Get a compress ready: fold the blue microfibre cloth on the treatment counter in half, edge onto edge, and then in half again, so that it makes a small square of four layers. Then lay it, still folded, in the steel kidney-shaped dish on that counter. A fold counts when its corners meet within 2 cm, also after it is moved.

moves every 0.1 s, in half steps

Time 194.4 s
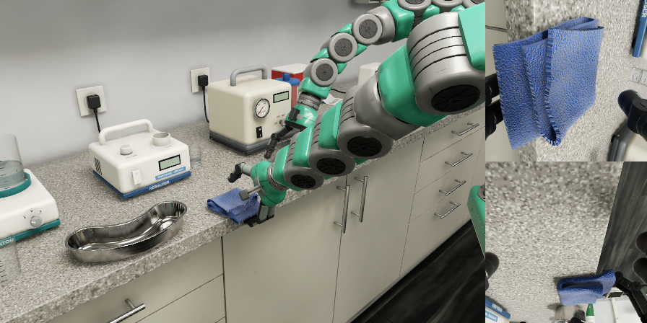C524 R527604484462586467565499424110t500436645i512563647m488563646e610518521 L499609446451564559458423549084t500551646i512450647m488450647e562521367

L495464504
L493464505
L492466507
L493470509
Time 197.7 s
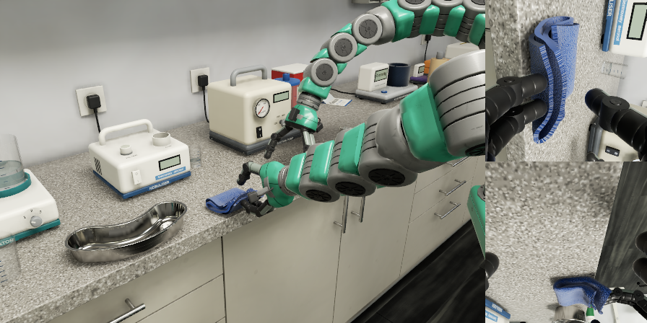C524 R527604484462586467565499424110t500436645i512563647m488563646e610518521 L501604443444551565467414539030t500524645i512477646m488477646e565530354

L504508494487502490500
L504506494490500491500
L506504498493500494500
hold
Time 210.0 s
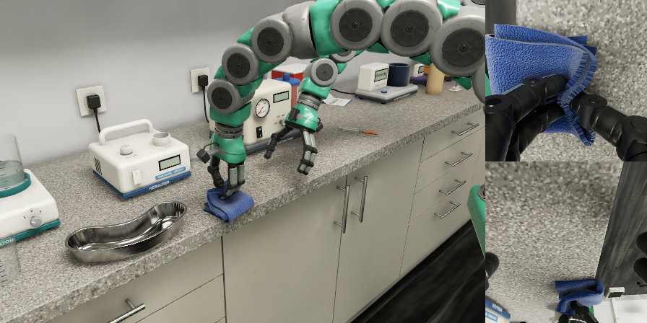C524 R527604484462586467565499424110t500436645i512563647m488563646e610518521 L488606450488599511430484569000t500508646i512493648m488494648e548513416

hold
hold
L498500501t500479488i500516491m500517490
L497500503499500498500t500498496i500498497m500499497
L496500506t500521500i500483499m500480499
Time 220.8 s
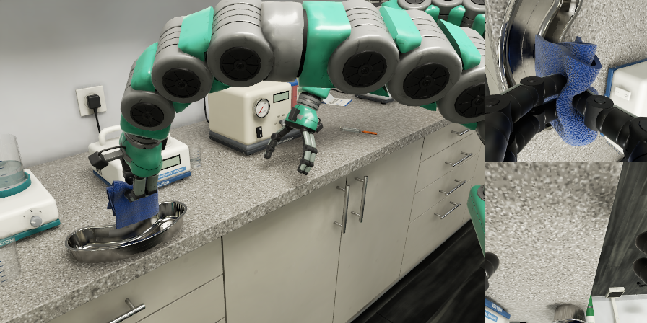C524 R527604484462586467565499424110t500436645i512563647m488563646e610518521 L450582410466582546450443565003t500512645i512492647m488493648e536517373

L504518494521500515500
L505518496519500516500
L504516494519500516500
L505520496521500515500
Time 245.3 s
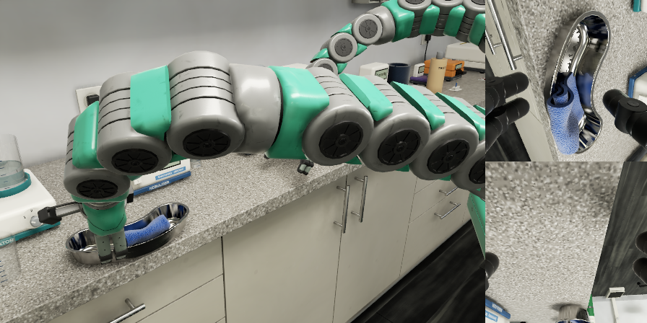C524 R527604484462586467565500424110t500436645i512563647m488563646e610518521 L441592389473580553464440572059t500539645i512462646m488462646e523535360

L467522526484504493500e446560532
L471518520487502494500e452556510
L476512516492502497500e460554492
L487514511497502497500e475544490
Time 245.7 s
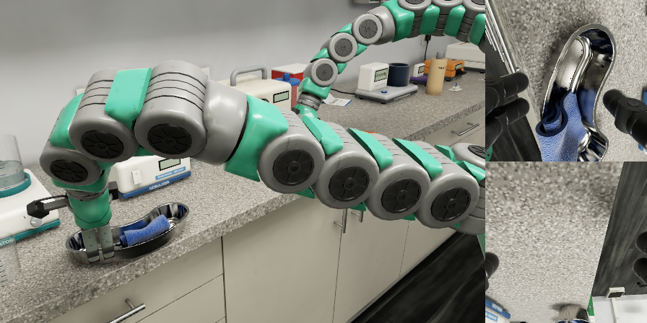C524 R527604484462586467565500424110t500436645i512563647m488563646e610518521 L436595393478586546463449578059t500539645i512462646m488462646e512548364

L498504505
hold
L500500500
R500500500
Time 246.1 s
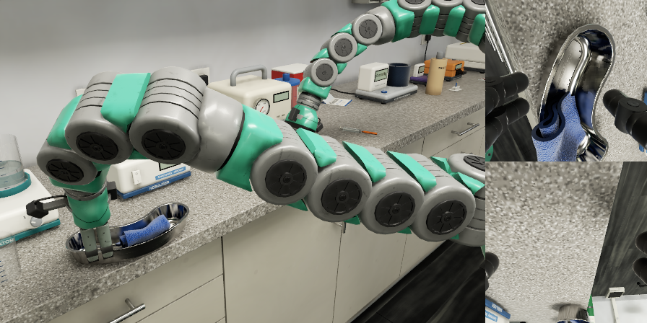C524 R527604484462586467565499424110t500436645i512563647m488563646e610518521 L435596394478586545463450578059t500539645i512462646m488462646e511550363

L500502500
hold
hold
L503504497497494499500t500503500i500497500m500497500
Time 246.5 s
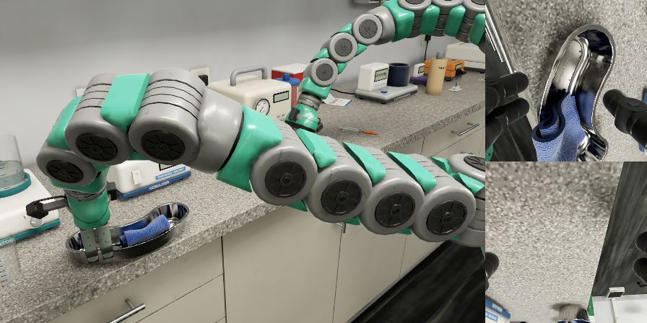C524 R527604484462586467565499424110t500436645i512563647m488563646e610518521 L435596394478586545463450578059t500539645i512462646m488462646e511550363

L509508495495490498500t500509500i500491500m500492500e514496537
L513510495492488497500t500510500i500490500m500490500e517498543
L515514490490484495500e525478542
R500500500 L519520493489480494500e529460542
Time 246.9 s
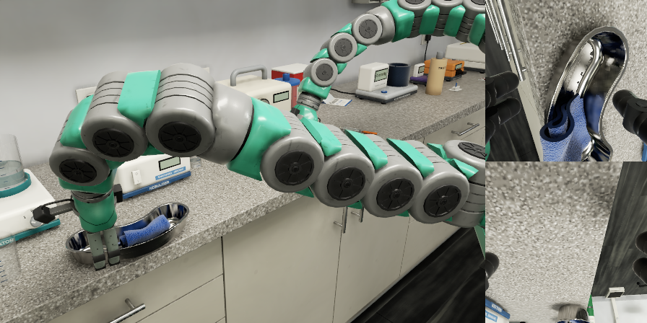C524 R527604484462586467565499424110t500436645i512563647m488563646e610518521 L437599392477589540455454577077t500548645i512454647m488454646e515547371

L518520495491480493500e531450531
L516524498492484495500e527456520
L515526501492488497500
L512526504495492498500
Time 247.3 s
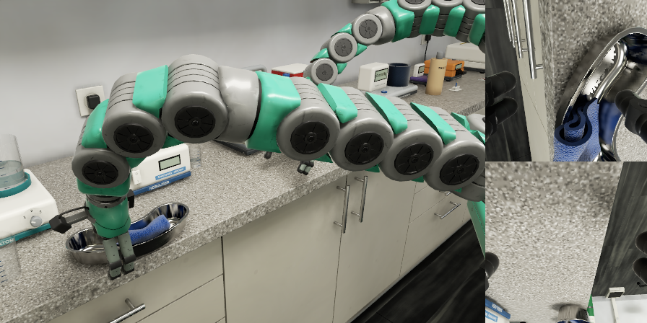C524 R527604484462586467565499424110t500436645i512563647m488563646e610518521 L441604392476592532444460573079t500549645i512452646m488452646e520539375

L508526505495492498500
L508526505497492499500
L507528508497494499500
L506528504
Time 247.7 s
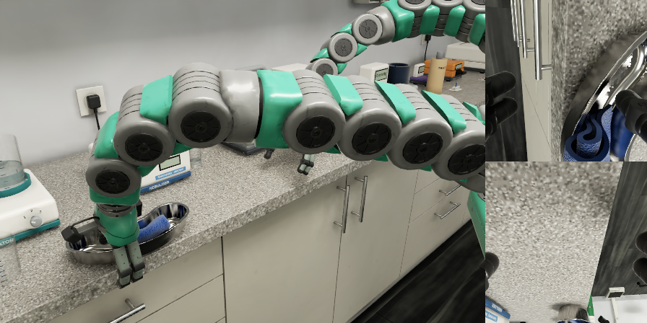C524 R527604484462586467565499424110t500436645i512563647m488563646e610518521 L442609393476593529440462571080t500549645i512452646m488452646e522538377

L506530504
L505530502
L503520503
L501508502
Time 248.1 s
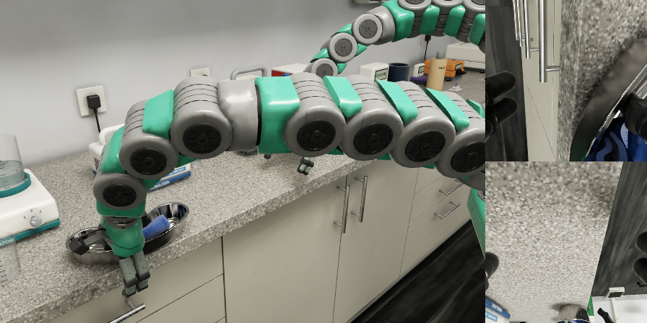C524 R527604484462586467565499424110t500436645i512563647m488563646e610518521 L443615394476593528440463571080t500549645i512452646m488452646e522539377

hold
hold
L503500503
L507500506
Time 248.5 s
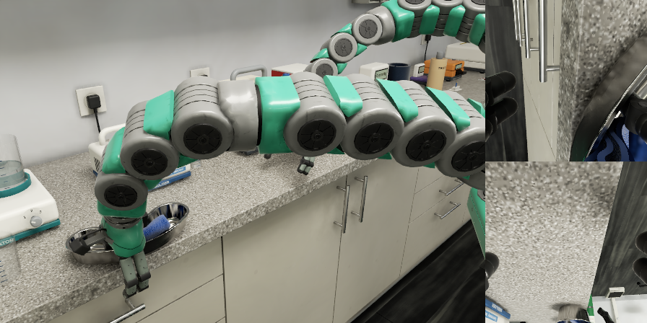C524 R527604484462586467565499424110t500436645i512563647m488563646e610518521 L444615394476593528440463571080t500549645i512452646m488452646e522539377

L509500507
L509500507
L507500506
L507498506
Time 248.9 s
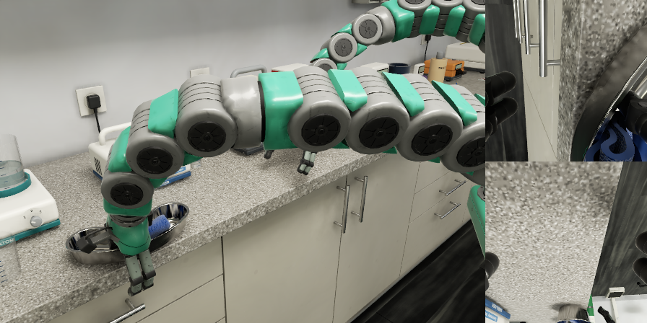C524 R527604484462586467565499424110t500436645i512563647m488563646e610518521 L445615395476593528440463571080t500549645i512452646m488452646e524537377

L507498506
L507498506
hold
hold
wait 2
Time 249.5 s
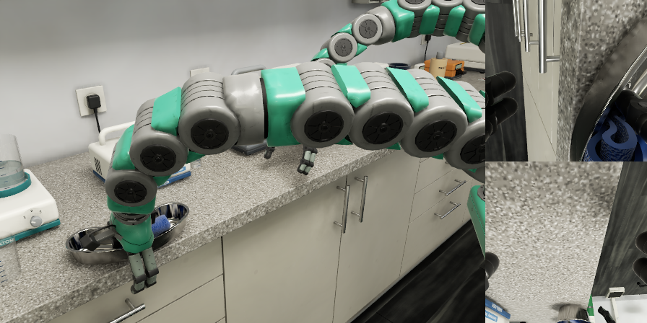C524 R527604484462586467565499424110t500436645i512563647m488563646e610518521 L446615396476593528440463571080t500549645i512452646m488452646e525536377

L503500501
L505502502
L506502504
L506502504
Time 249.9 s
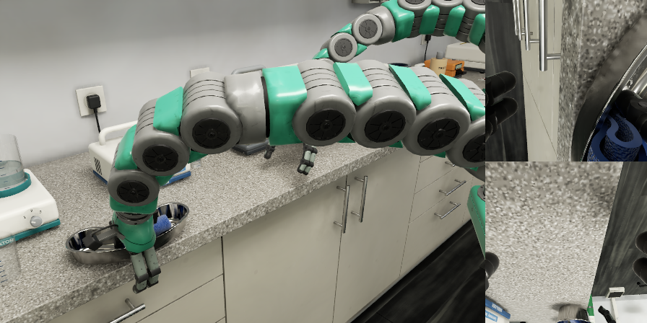C524 R527604484462586467565499424110t500436645i512563647m488563646e610518521 L447615397476593528440463571080t500549645i512452646m488452646e525535377

hold
hold
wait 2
L499500496
L496500495
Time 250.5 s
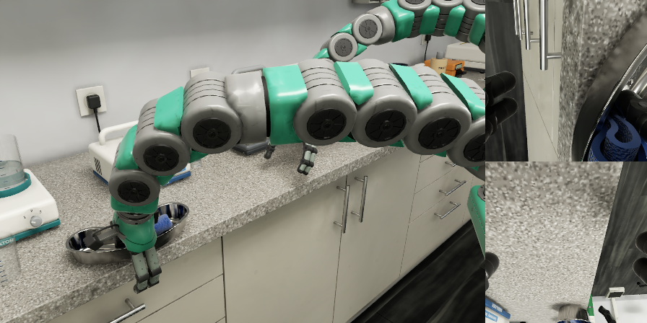C524 R527604484462586467565499424110t500436645i512563647m488563646e610518521 L447615397476593528440463571080t500549645i512452646m488452646e526535377

L491500493
L488502492
L487500490
L487498490
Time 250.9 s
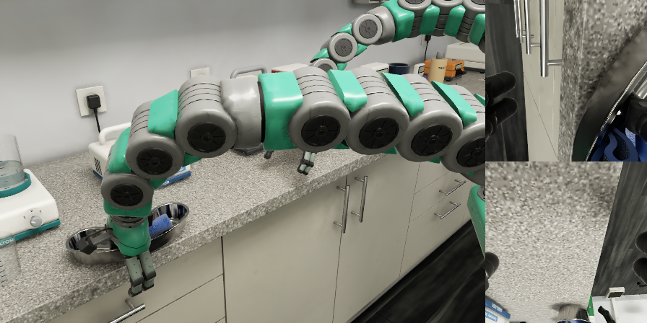C524 R527604484462586467565500424110t500436645i512563647m488563646e610518521 L445616395476593528440463571080t500549645i512452646m488452646e524537377

L491496493
hold
hold
hold
L499490503
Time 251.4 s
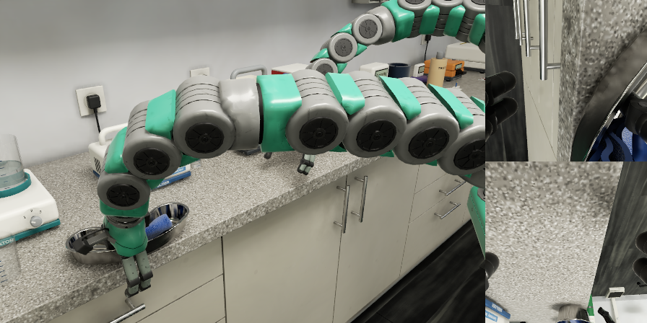C524 R527604484462586467565499424110t500436645i512563647m488563646e610518521 L444615394476593528440463571080t500549645i512452646m488452646e523538377

L500480506
L505476513
L510480520
L516490526
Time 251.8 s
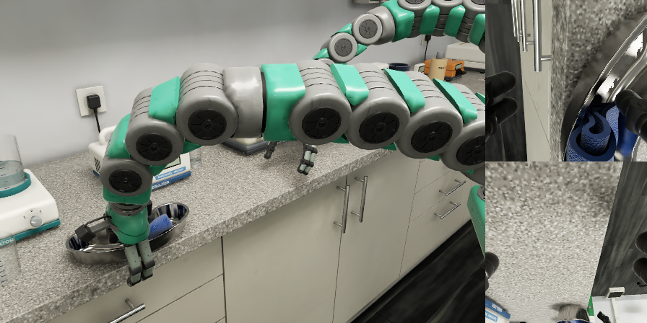C524 R527604484462586467565499424110t500436645i512563647m488563646e610518521 L446611397476593528440463571080t500549645i512452646m488452646e524535378

L521500526
L516506520
L511512513
L507512506
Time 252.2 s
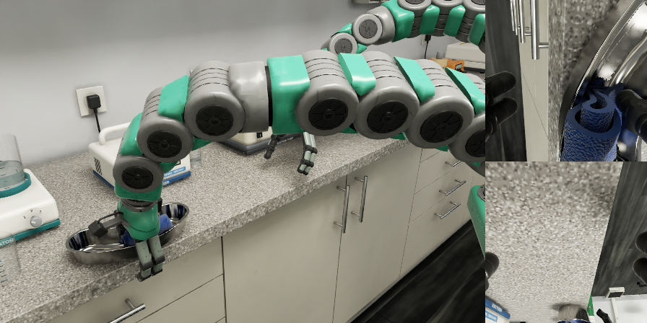C524 R527604484462586467565499424110t500436645i512563647m488563646e610518521 L449613401476593528440463571080t500549645i512452646m488452646e527532379

L503508501
L500504496
L500504496
L502502495
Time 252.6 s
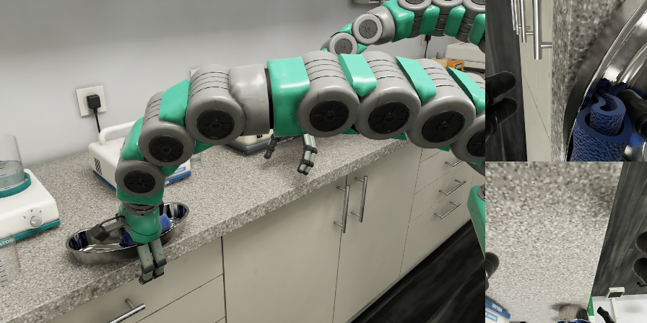C524 R527604484462586467565499424110t500436645i512563647m488563646e610518521 L449614401476593528440463571080t500549645i512452646m488452646e527532379

L503500497
L503500497
L503502497
L503502497
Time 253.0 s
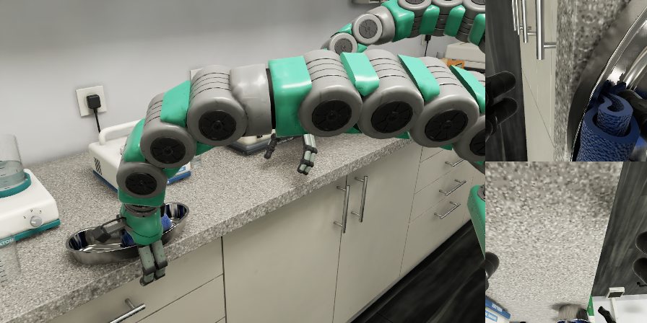C524 R527604484462586467565499424110t500436645i512563647m488563646e610518521 L450614400476593528440463571080t500549645i512452646m488452646e527532378

L501502497
hold
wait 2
L501498502
L501494502
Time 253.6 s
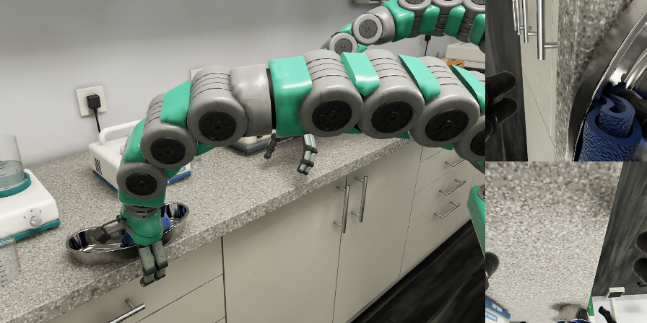C524 R527604484462586467565499424110t500436645i512563647m488563646e610518521 L450614400476593528440463571080t500549645i512452646m488452646e528532377

L499492503
L497490503
L494486502
L490482497
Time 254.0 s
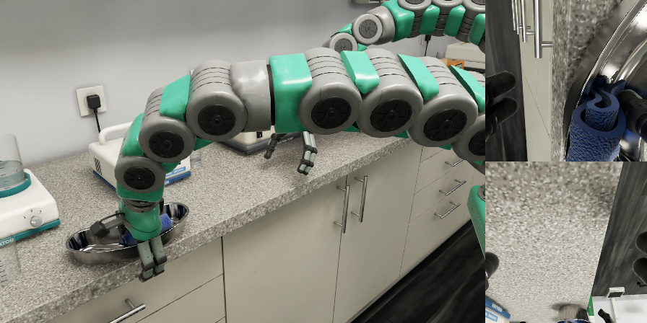C524 R527604484462586467565499424110t500436645i512563647m488563646e610518521 L449611400476593528440463571080t500549645i512452646m488452646e527531378

L482482486
L474484478
L470484473
L470480471
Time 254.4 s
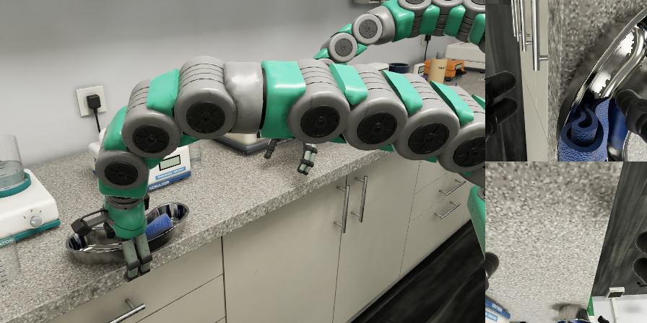C524 R527604484462586467565500424110t500436645i512563647m488563646e610518521 L444608395476593528440463571080t500549645i512452646m488452646e524535378

L473474474503508503500
L475470480508516505500
L474464489512522508500
L476466499512526508500e467538459
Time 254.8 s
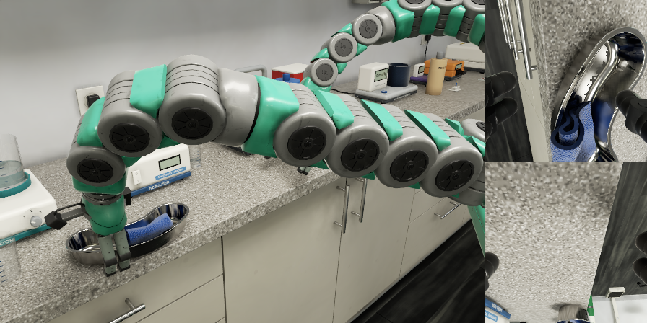C524 R527604484462586467565500424110t500436645i512563647m488563646e610518521 L438601392476590536450457575080t500549645i512452646m488452646e518541374

L480476503511524506500e466536457
L481482507508518505500e471532458
L485486510508514503500e472532455
L491490505507510502500e481524462
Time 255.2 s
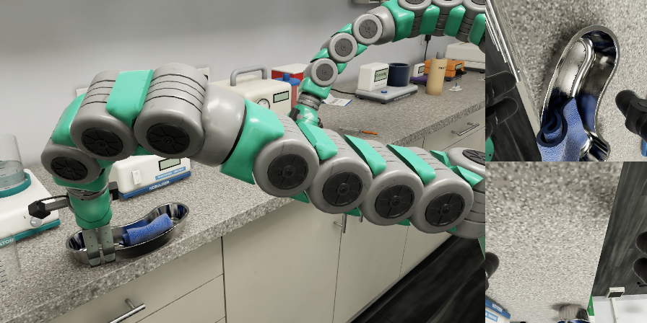C524 R527604484462586467565500424110t500436645i512563647m488563646e610518521 L435596394478587544462451578080t500549645i512452646m488452646e512548366

hold
hold
L500502500
R500500500
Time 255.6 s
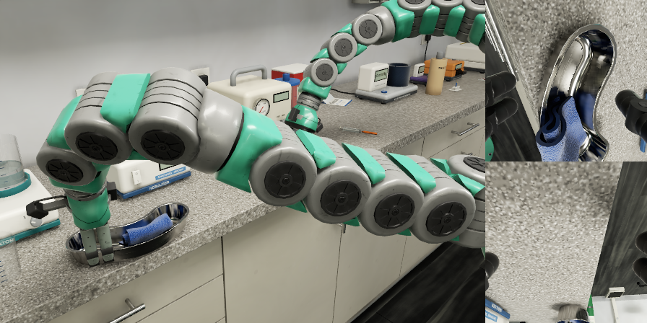C524 R527604484462586467565499424110t500436645i512563647m488563646e610518521 L435596394479587545463450578080t500549645i512452646m488452646e511550363

hold
L500500500
hold
L502498499500498500500
L506492500497492499500
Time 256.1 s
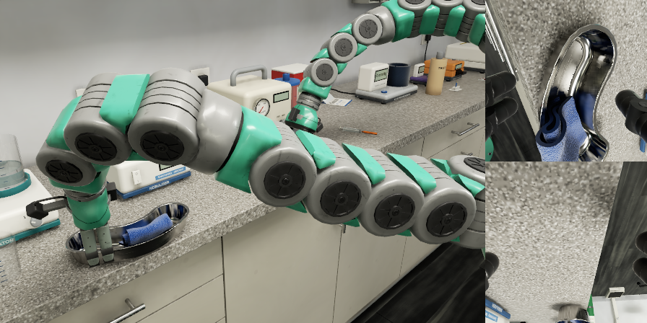C524 R527604484462586467565499424110t500436645i512563647m488563646e610518521 L435596394478587545462450578080t500549645i512452646m488452646e511550363

L509488501495486498500e520482541
L513486499495482498500e521482543
L513484501495480498500
L519480504492474495500
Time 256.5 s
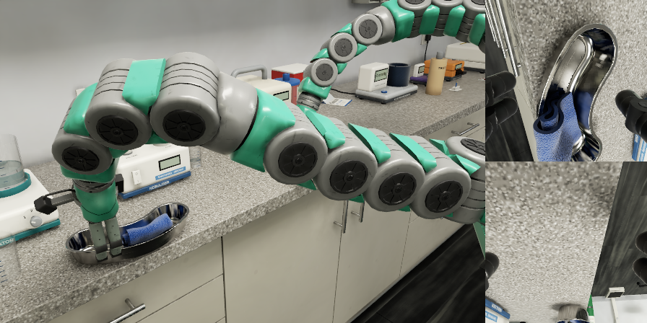C524 R527604484462586467565499424110t500436645i512563647m488563646e610518521 L437594394475588540452453574080t500549645i512452646m488452646e516546372

L524478506490472495500e539454556
L528482513492480497500e546434542
L529490521e544440526
L531494525
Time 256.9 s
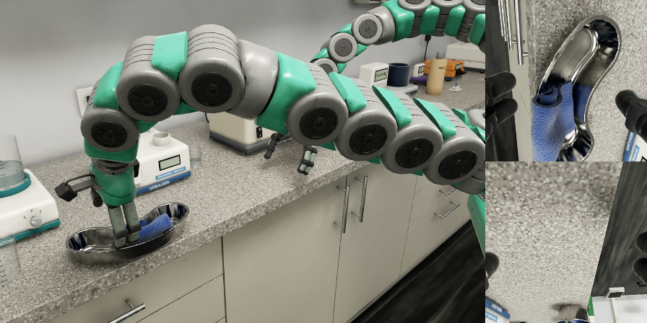C524 R527604484462586467565499424110t500436645i512563647m488563646e610518521 L443590396472590533441457569080t500549645i512452646m488452646e524535380

L536496531
L542494535
L536502544
L525516542
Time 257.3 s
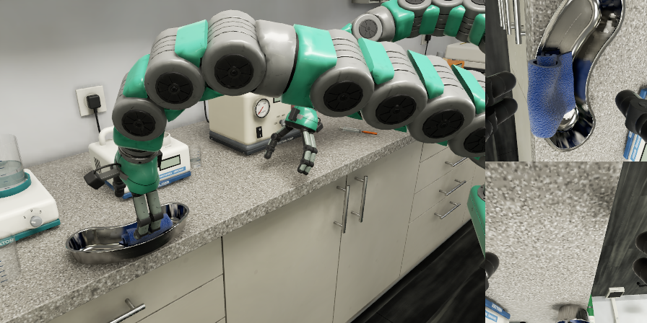C524 R527604484462586467565499424110t500436645i512563647m488563646e610518521 L450590403472591532441457569080t500549645i512452646m488452646e533526382

L508514531
L499516520
L493510509
L492510507
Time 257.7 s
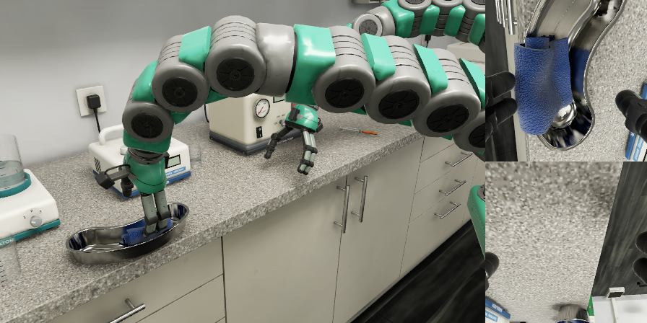C524 R527604484462586467565499424110t500436645i512563647m488563646e610518521 L451593408472591532441458569080t500549645i512452646m488452646e533526385

L494508507
L494510507
L496506506
hold
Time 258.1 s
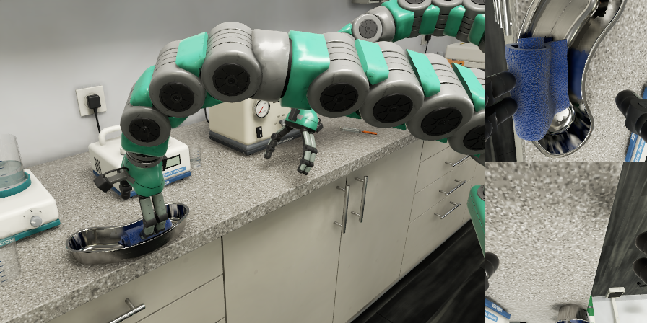C524 R527604484462586467565500424110t500436645i512563647m488563646e610518521 L450595410472591532441458569080t500549645i512452646m488452646e532528386

hold
L500500500
hold
L498502501
L495504504
L494508507
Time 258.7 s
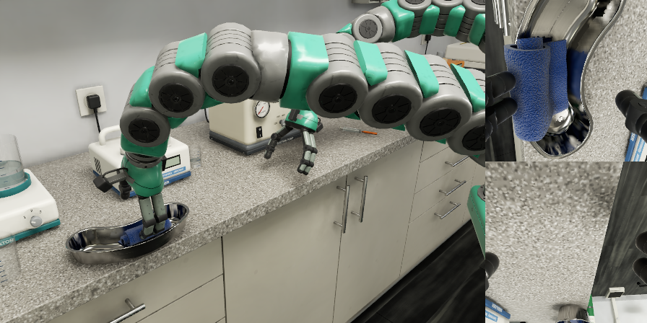C524 R527604484462586467565500424110t500436645i512563647m488563646e610518521 L449595410472591532441458569080t500549645i512452646m488452646e532529387

L496508506
L497508503
L497506503
L497506503
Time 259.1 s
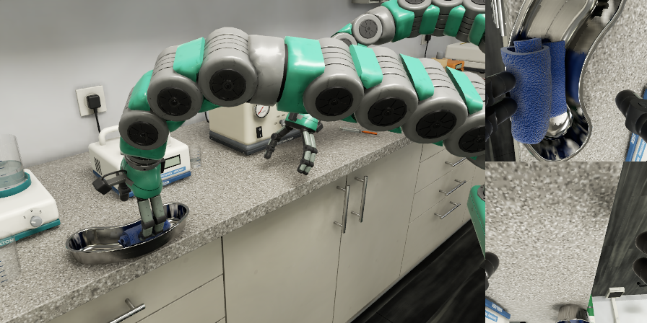C524 R527604484462586467565499424110t500436645i512563647m488563646e610518521 L448597411472591532441458569080t500549645i512452646m488452646e531530388

hold
hold
hold
L503496497
L506492493
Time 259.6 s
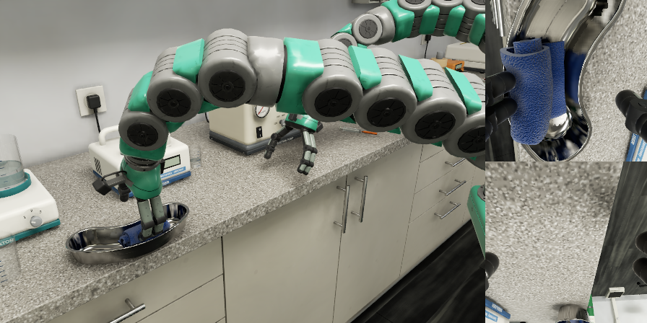C524 R527604484462586467565499424110t500436645i512563647m488563646e610518521 L448597411472591532441458569080t500549645i512452646m488452646e531530388

L509490490502502499500
L510488487
L512484487500500500500
L512482487
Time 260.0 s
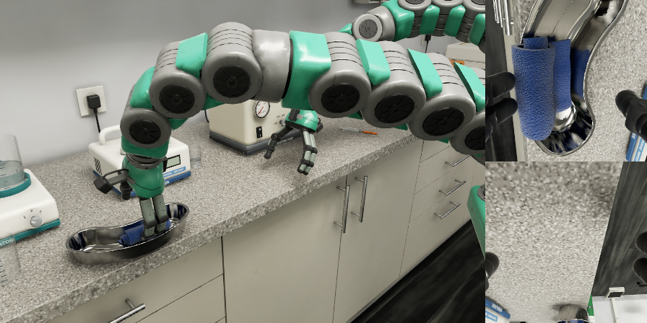C524 R527604484462586467565499424110t500436645i512563647m488563646e610518521 L451595409473590533442457569080t500549645i512452646m488452646e533527385

L510482487
L506482489
L504488494
L501494497
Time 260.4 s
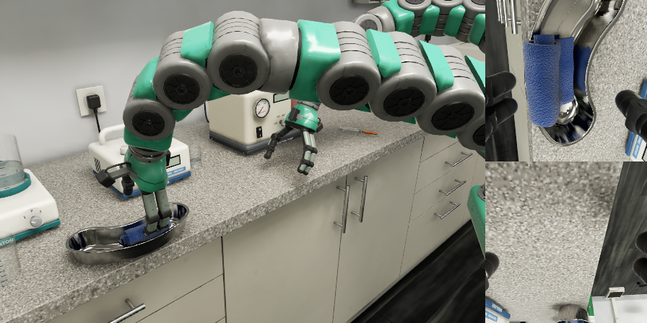C524 R527604484462586467565499424110t500436645i512563647m488563646e610518521 L452591407473590533442457569080t500549645i512452646m488452646e535524383

hold
hold
L507518495
L514536492
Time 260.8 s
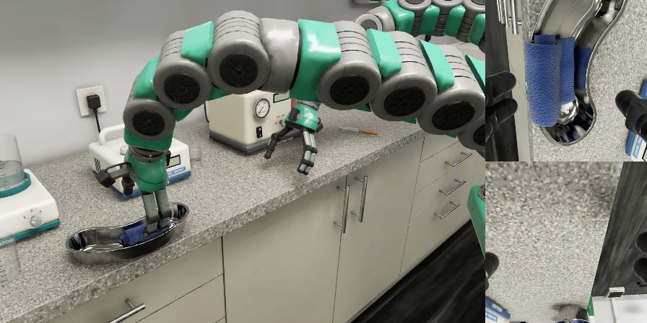C524 R527604484462586467565499424110t500436645i512563647m488563646e610518521 L453592406473591532442458569080t500549645i512452646m488452646e535524382

L520548490
L520552490499500498500
L515546490
L512538493
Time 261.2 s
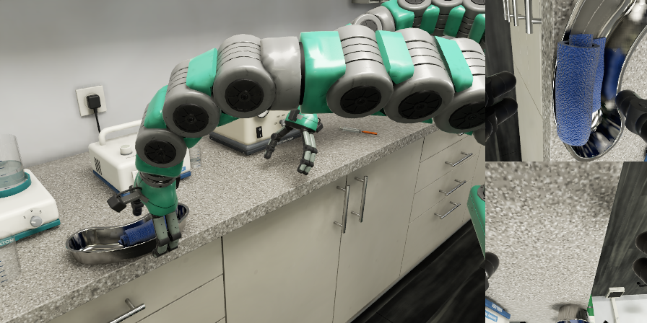C524 R527604484462586467565499424110t500436645i512563647m488563646e610518521 L457603404473591532441458569080t500549645i512452646m488452646e537526377

L507522491
L509512490
L512506491
L509500490
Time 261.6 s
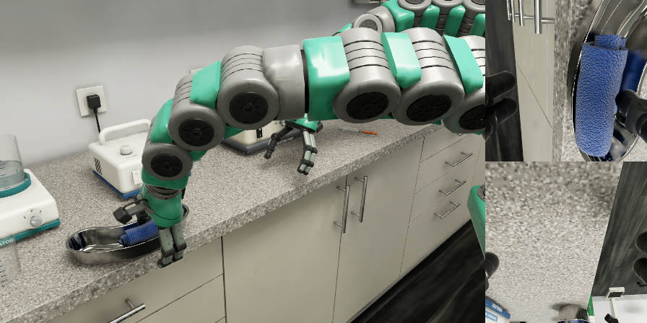C524 R527604484462586467565499424110t500436645i512563647m488563646e610518521 L458606403473591532441458569080t500549645i512452646m488452646e538526374

L508498488
L508496488
L508496488
L508498488
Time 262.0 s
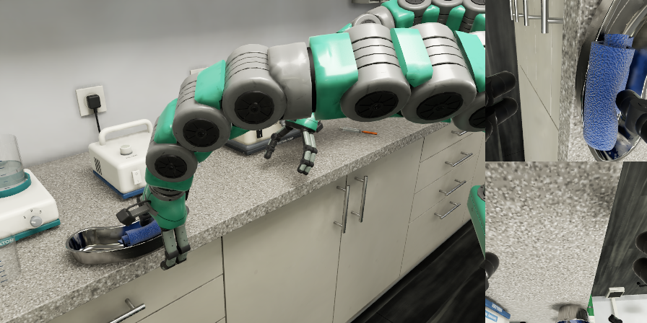C524 R527604484462586467565499424110t500436645i512563647m488563646e610518521 L460605400473591532441458569080t500549645i512452646m488452646e540524371

hold
hold
hold
L503498497
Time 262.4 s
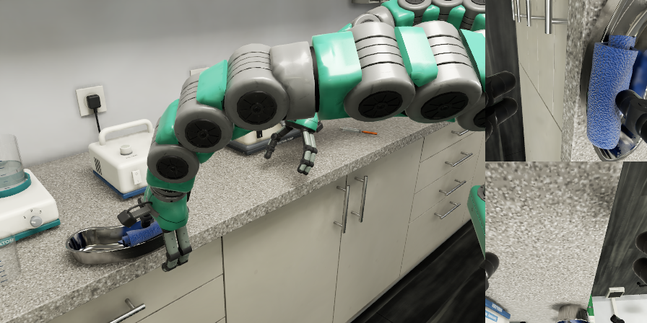C524 R527604484462586467565499424110t500436645i512563647m488563646e610518521 L461605399473591532441458569080t500549645i512452646m488452646e540524370

L506496493
L508496493
L508496493
L507496491
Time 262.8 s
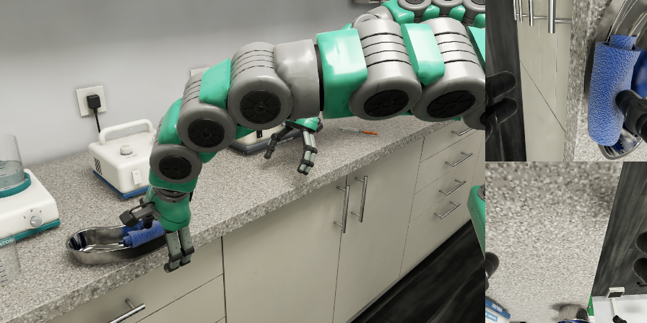C524 R527604484462586467565499424110t500436645i512563647m488563646e610518521 L462604398473591532441458569080t500549645i512452646m488452646e541523368

L505496492
hold
L502498499
hold
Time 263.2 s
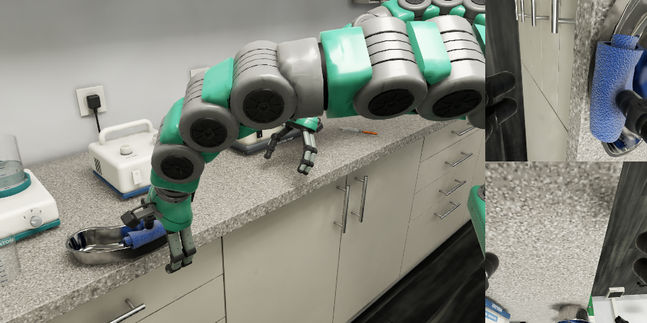C524 R527604484462586467565499424110t500436645i512563647m488563646e610518521 L463604397473591532441458569080t500549645i512452646m488452646e542522367

hold
L499494498501498502500
L497488499
L496482501
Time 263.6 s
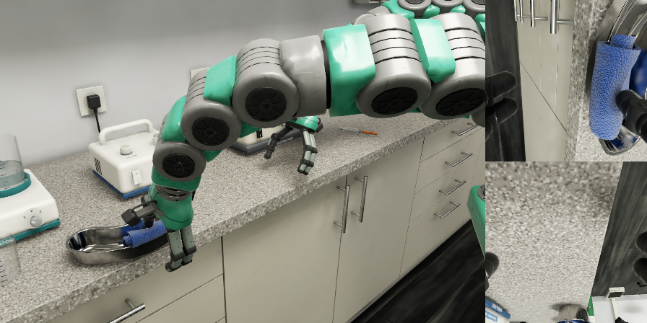C524 R527604484462586467565499424110t500436645i512563647m488563646e610518521 L463603397472590532441457569080t500549645i512452646m488452646e543522366

L497480508
L492480518
L485486527
L482500537
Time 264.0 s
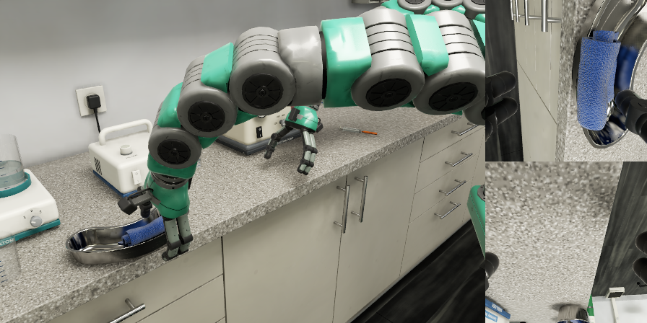C524 R527604484462586467565500424110t500436645i512563647m488563646e610518521 L461599400472590532441457569080t500549645i512452646m488452646e542521370

L479512540
L481530535
L486544531
L493548522
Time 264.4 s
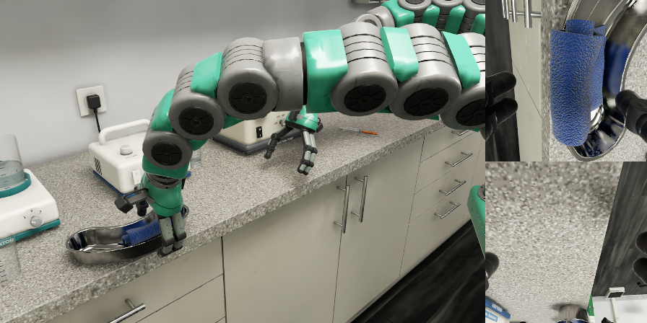C524 R527604484462586467565500424110t500436645i512563647m488563646e610518521 L457604407472591532441458569080t500549645i512452646m488452646e537525378

L496542512
L500524504
L500508500
hold
